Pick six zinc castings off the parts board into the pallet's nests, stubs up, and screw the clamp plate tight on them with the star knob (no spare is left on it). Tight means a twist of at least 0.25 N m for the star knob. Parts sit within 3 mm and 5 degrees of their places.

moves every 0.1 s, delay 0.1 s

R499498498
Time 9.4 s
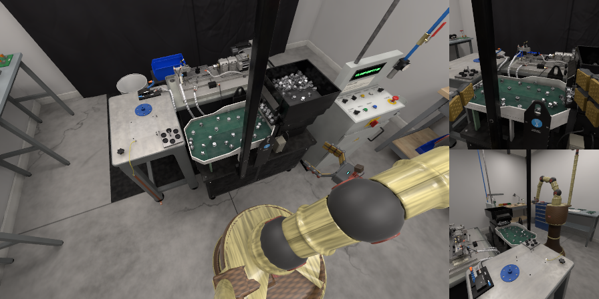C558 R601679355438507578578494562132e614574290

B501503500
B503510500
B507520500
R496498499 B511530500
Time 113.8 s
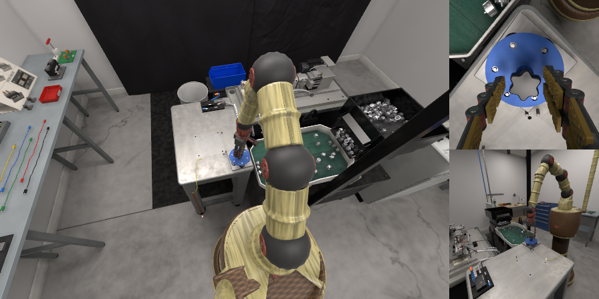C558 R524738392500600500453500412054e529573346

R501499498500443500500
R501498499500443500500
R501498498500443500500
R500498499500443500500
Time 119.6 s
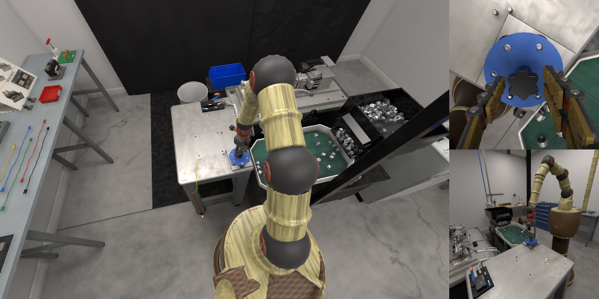C558 R524738392500600500569500573054e529574345

hold
R500499499
hold
R500499499500496500500
R500498499500478500500
R500498499500457499500
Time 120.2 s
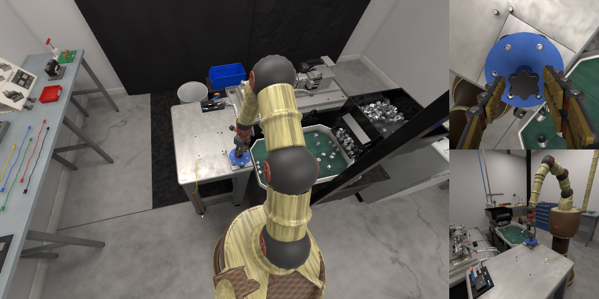C558 R524738391500600500568500574054e529574345

R500498499500445500500
R500499499500443500500
R501499499500443500500
R501498499500443500500
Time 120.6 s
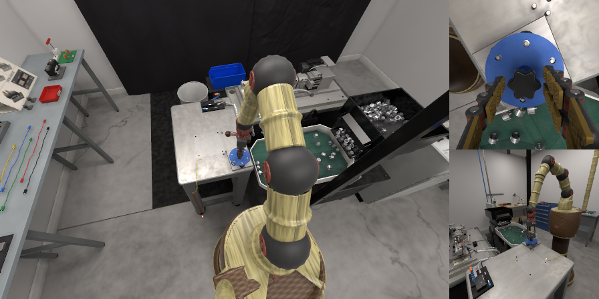C558 R524738391500600500506500600054e529574345

R501498499500443500500
R500498499500443500500
R500499499500443500500
R500499499500443500500
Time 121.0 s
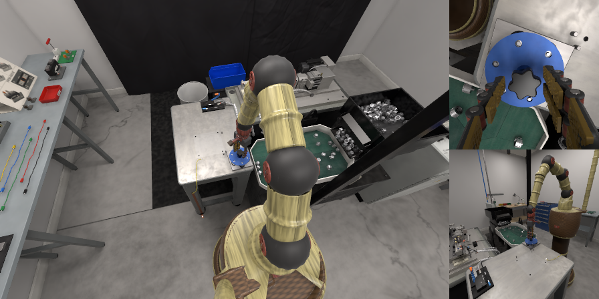C558 R524738391500600500432500574054e529574344

R501499499500443500500
R501498499500443500500
R500498499500443500500
R500498499501443500500
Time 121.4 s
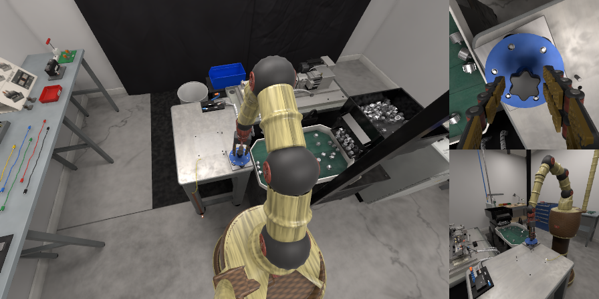C558 R524738391500600500400500502054e529574344

R500498500501443500500
R500498500500443500500
R500498499500443500500
R501499499500443500500
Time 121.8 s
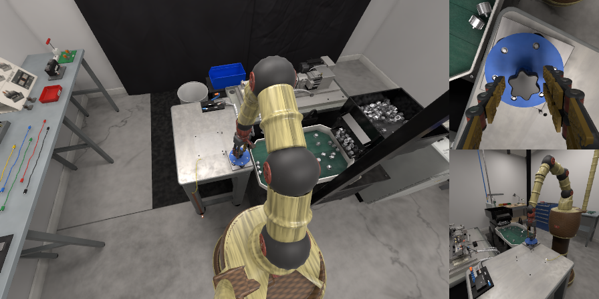C558 R524738392500600500429500430054e529574344

R501499499500443499500
R500499499500442499500
R500498498500442500500
R500498499500443500500
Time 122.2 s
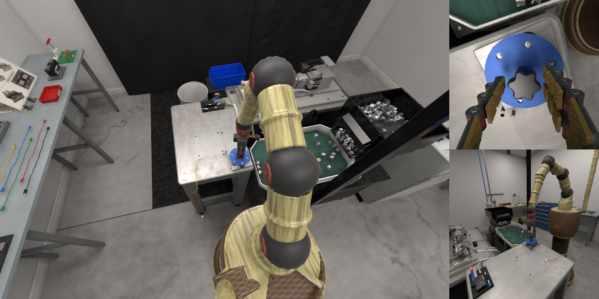C558 R524738391501600500502500400054e529574344

R501498499500443500500
R500499499500443500500
R500499499500444500500
R500498499500449500460
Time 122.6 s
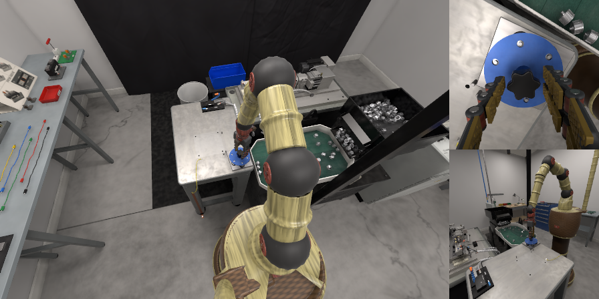C558 R524738391500600500574499432054e529574344

R500498499500466500460
R500498499500485500460
hold
R501498499500499501460
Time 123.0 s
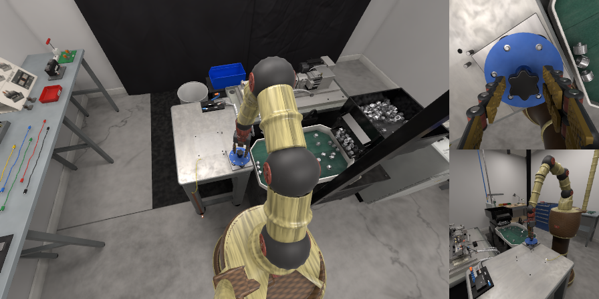C558 R524738391501600500597499476050e529574344

R501498499500500501460
R501498499501500500490
R501498499501500500490
R501498499500500500490
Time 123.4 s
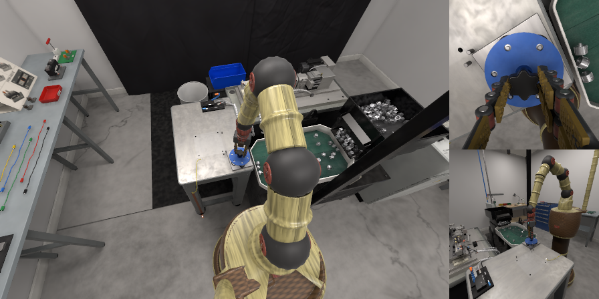C558 R524738391500600500597500477038e529574344

hold
hold
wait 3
R501499499500523500500
R501499499500545500500
